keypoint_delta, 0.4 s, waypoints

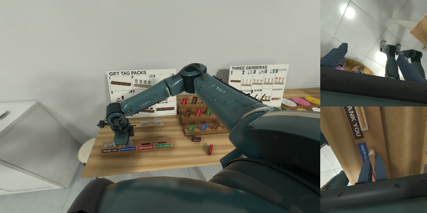R -158 479 265, 0 100 0, -10 -1 100, 8. L -486 323 23, 0 100 0, 88 0 47, 110. Base. Head -28 42. Camera 536, 0 67 74, 100 0 0

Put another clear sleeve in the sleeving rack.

R500501500502500484498500516 L500500500 B500500500
